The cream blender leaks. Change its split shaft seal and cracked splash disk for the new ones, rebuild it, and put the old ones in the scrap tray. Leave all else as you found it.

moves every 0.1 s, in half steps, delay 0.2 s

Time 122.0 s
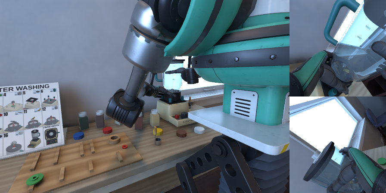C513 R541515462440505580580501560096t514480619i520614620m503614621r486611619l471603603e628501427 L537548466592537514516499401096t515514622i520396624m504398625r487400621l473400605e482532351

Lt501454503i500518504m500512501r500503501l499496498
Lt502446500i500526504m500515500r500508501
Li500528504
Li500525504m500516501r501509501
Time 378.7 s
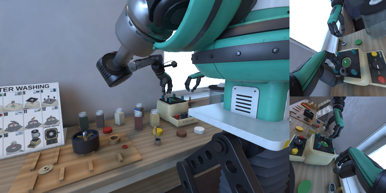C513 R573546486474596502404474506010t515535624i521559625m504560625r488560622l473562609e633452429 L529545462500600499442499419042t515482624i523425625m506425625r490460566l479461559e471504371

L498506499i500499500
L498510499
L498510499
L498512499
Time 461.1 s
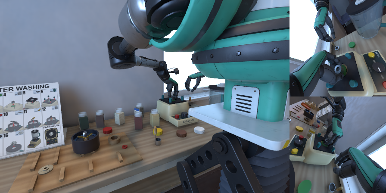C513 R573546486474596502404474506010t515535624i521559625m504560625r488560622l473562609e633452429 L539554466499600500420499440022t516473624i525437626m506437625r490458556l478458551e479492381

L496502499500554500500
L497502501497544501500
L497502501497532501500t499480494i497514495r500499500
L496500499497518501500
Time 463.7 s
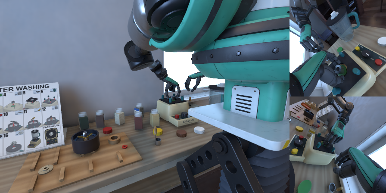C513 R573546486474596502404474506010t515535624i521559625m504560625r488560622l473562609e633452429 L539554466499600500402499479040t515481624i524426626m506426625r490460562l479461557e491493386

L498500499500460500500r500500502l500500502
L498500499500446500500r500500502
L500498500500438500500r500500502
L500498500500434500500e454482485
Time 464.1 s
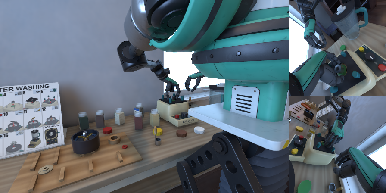C513 R573546486474596502404474506010t515535624i521559625m504560625r488560622l473562609e633452429 L538554466499600499411499455040t515481624i524426626m506426625r490460565l478461559e483494383

L501498498501434498500
L501498498501434498500
L501498498500434500500
L500500500500434500500
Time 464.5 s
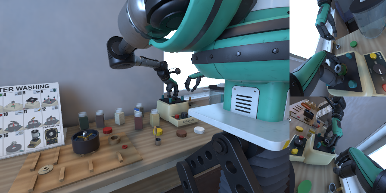C513 R573546486474596502404474506010t515535624i521559625m504560625r488560622l473562609e633452429 L538554466499600500440499420040t515481624i524426626m506426625r490460566l478461559e475490380

L500500500500434500500
L500500500500434500500
L500500500500432500500
L502498501502432501500e533502515
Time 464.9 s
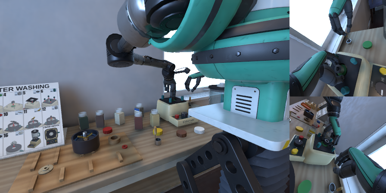C513 R573546486474596502404474506010t515535624i521559625m504560625r488560622l473562609e633452429 L539554466500600499481499402040t515481624i524426626m506426625r490460566l478461559e476490381

L500498500502434501500e541502518
L500498500499434502500e548504518
L501500498499434502500e555506519
L501502498499434502500
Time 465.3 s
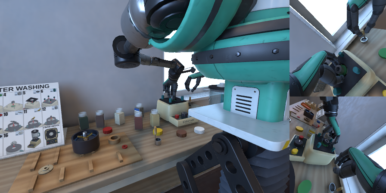C513 R573546486474596502404474506010t515535624i521559625m504560625r488560622l473562609e633452429 L539554466500600500527500404040t515481624i524426626m506426625r490460566l478461559e483491384

L501500498500434500500
L501500498500434500500
L501498498499436502500
L501500498499444502500
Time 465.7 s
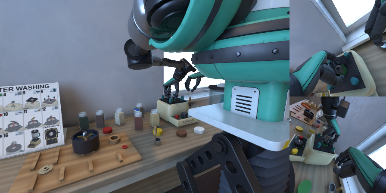C513 R573546486474596502404474506010t515535624i521559625m504560625r488560622l473562609e633452429 L539554466500600500567500426040t515481624i524426626m506426625r490460566l478461559e495493387

L501500498499458502500
L500502500500474500500
L498500499
hold
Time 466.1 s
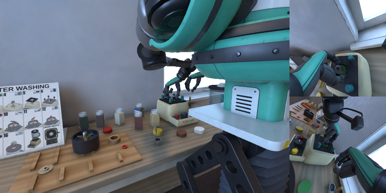C513 R573546486474596502404474506010t515535624i521559625m504560625r488560622l473562609e633452429 L539554467500600500587500451040t515481624i524426626m506426625r490460566l478461559e507493388

hold
hold
Lt500498500i500503500m500502500
Lt500495500i500506500m500505500
Lt500495500i500506500m500505500
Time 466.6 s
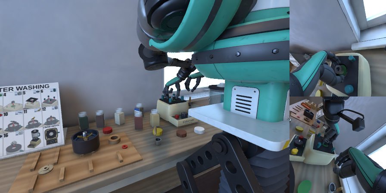C513 R573546486474596502404474506010t515535624i521559625m504560625r488560622l473562609e633452429 L539554466500600500587500451039t515481624i524426626m506427625r490460566l478461559e507493388

Lt500495500i500506500m500505500
Lt500496500i500506500m500505500
Lt500501500i500506500m500505500
Lt500501500m500505500
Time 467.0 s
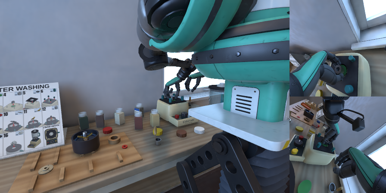C513 R573546486474596502404474506010t515535624i521559625m504560625r488560622l473562609e633452429 L539554466500600500587500451027t515476625i524434626m506433625r490460566l478461559e507493388

Li500501499m500503500
Lt501487497i499507498m500504498r500500499
Lt502473492i498513496m500509495r500500497l501500498
Lt502473491i498513496m499510495
L503498499500504500500i498514496m499511496r500500497l501500497
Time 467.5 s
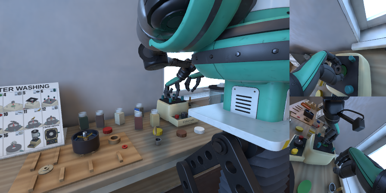C513 R573546486474596502404474506010t515535624i521559625m504560625r488560622l473562609e633452429 L539554466500600500587500451023t515475624i524437626m506437625r490460565l478461559e507493388

L502498501500510500500t503475492i497514495r500500497
L500498500500520500500i497515495r500500497l500500498e476494500
L500498500500528500500m500511495r500500497l500500498e464492499
L500498500500536500500
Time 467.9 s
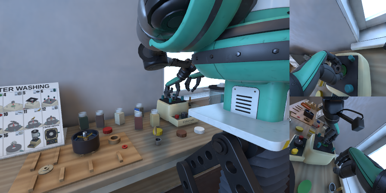C513 R573546486474596502404474506010t515535624i521559625m504560625r488560622l473562609e633452429 L539554466500600500585500447022t515473624i524437626m505437625r490460561l479461556e504493388

L500498500500538500500t502475492r500499497l500499498
L500498500500540500500
L500498500500540500500
L500498500498540499500r499499499l500499498
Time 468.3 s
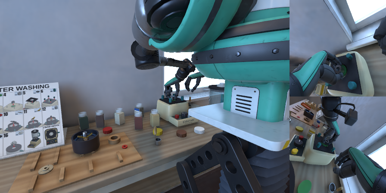C513 R573546486474596502404474506010t515535624i521559625m504560625r488560622l473562609e633452429 L539554466499600500569500428022t515474624i524437626m506437625r490459558l479460553e496492387

L500498500498538499500
L500498500500538500500
L500498500501540498500m500510496r500499499
L500498500501540498500e465490491
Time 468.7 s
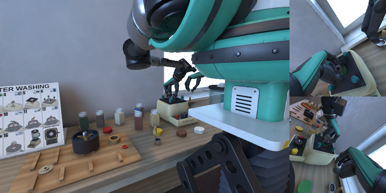C513 R573546486474596502404474506010t515535624i521559625m504560625r488560622l473562609e633452429 L539554466499600499547500412022t515474624i524437626m506437625r490458557l478459551e488492385

L500498500500540500500
L500498500500538500500t502473491i497516494m500511495r500499500
L500498500498538499500t502475492i497515495m500510496
L500498500498540499500t502473491m500511495
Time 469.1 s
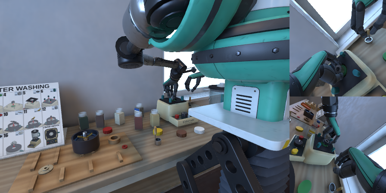C513 R573546486474596502404474506010t515535624i521559625m504560625r488560622l473562609e633452429 L539554466499600500520500402022t515474624i524437626m506437625r490458556l478459551e482491383

L500498500500540500500t502475492m500510496
L501500498501538498500
L499500497501538498500
L499500497498540499500e483490496
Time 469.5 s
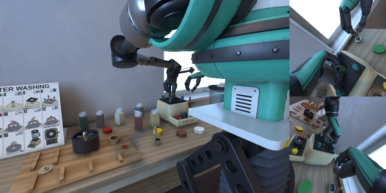C513 R573546486474596502404474506010t515535624i521559625m504560625r488560622l473562609e633452429 L539554466499600500490500401022t515474624i524437626m506437625r490457556l478459551e478490381

L498500499497540501500t502474491i498516494m500511495e489488498
L498500499497540501500t502471489i497518493m500513494e494492498
L499500497500538500500t503467487i497519492m499514493e495498497
L499500497500538500500t503466486i496520492m499515493e497502498
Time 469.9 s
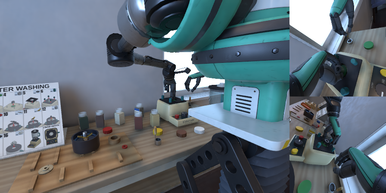C513 R573546486474596502404474506010t515535624i521559625m504560625r488560622l473562609e633452429 L539554466499600499466499406021t515473624i524437626m506437625r490457556l478459551e475489381

L501500498500540500500e500504500
L500500500498540499500e506506502
L498500499498540499500t503468487i498519493m499514494
L498500499498540499500t502475492i498515495m500510496r500500499l500499499
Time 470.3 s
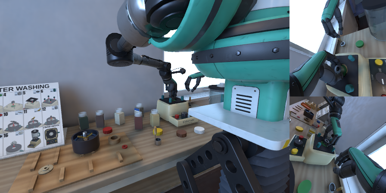C513 R573546486474596502404474506010t515535624i521559625m504560625r488560622l473562609e633452429 L539554466499600500442499419021t515473624i523437626m506437625r490457556l478459551e476489381

L498500499500540500500t502476492
L498500499500538500500
L498500499500540500500t502474491i498516494m499511495
L498502499500540500500l500500501
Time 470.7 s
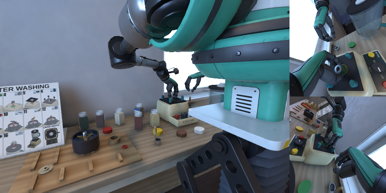C513 R573546486474596502404474506010t515535624i521559625m504560625r488560622l473562609e633452429 L539554466500600499422499438022t515473624i524436626m506437625r490457555l478458550e479492381

L498502499500540500500t502476493i497516495
L498500499499538502500t502474491
L498500499499536502500t503471490i497518494m500512495
L498500499500530500500t503468487i497520492m500514493
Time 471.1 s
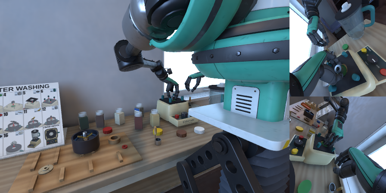C513 R573546486474596502404474506010t515535624i521559625m504560625r488560622l473562609e633452429 L539554466500600499408500462021t515473624i524436626m505437625r490457555l478458551e486493384

L498500499500520500500t503472490i497519493m500513495
L498500499500510500500
Lt502475491i497517494m501511495
Lt503471489i496518493m501512494
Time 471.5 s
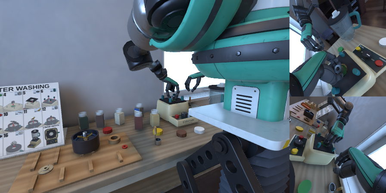C513 R573546486474596502404474506010t515535624i521559625m504560625r488560622l473562609e633452429 L538554466500600499402499479021t515473624i525437626m505437625r490457555l478458551e492492386

Lt504468487i496520492m500514493
Lt504467486m499515493
Li497521492
Lt504467487
hold
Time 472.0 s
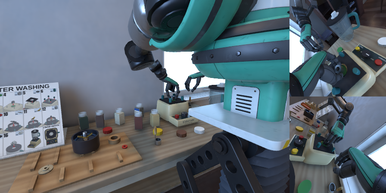C513 R573546486474596502404474506010t515535624i521559625m504560625r488560622l473562609e633452429 L538554466500600499402500480021t514472624i524436626m506437625r490457555l478458551e492492386

hold
Lt503479494i497513496m500509497
Lt500496499i499502499m500502499
Lt500501500i500499500m500499500
Lt500501500i500499500m500499500
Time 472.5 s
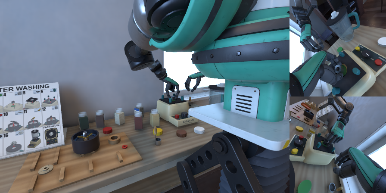C513 R573546486474596502404474506010t515535624i521559625m504560625r488560622l473562609e633452429 L538554466500600499402500479023t514474624i525436626m506436625r490457555l478458551e492492386

Lt500502500i500499500m500499500
Lt500502500i500498500m500498500
Lt500506500i499492500m500493500r500502502l501501502
Lt501506500i499490499m500489500r500501504l500501502
Lt501504500i499494499m500493500r500502507l501502505
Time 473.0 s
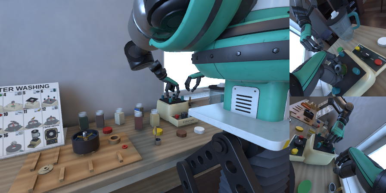C513 R573546486474596502404474506010t515535624i521559625m504560625r488560622l473562609e633452429 L538554466500600499402499479028t514476624i526433626m506433625r490457556l478458551e492492386

Lm500498500l500501503
L501498498502498501500i499501500r500500503l501502503
L501498498502490501500r500500502l501502503
L500500500500476500500r500500502l501501503
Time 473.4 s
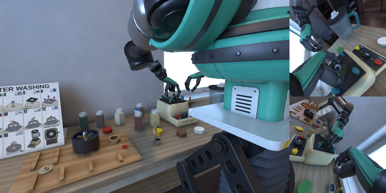C513 R573546486474596502404474506010t515535624i521559625m504560625r488560622l473562609e633452429 L538554466500600499402499479041t515481624i524425625m506425625r490460562l478460556e491493386

L499500502500458500500r500500502e451498483
L500500500500446500500r500500502e440492481
L498498499500438500500l500500501e443486480
L501500498501436498500
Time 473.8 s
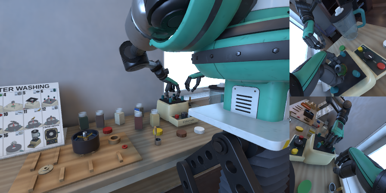C513 R573546486474596502404474506010t515535624i521559625m504560625r488560622l473562609e633452429 L538554466499600499409499459041t515481624i524426625m506425625r490460565l479461559e483492383

L500498500501434498500
L501500498500434500500
L500498500500434500500
L503498499500434500500
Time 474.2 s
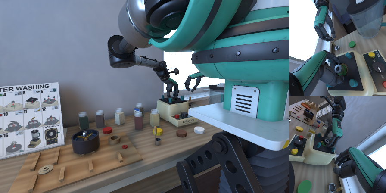C513 R573546486474596502404474506010t515535624i521559625m504560625r488560622l473562609e633452429 L538555466499600499435499424040t515481624i524426625m506425625r490460566l479461560e475489381

L500498500500432500500
L500498500502432501500
L500500500502434501500e525502513
L503500499500434500500e533502515
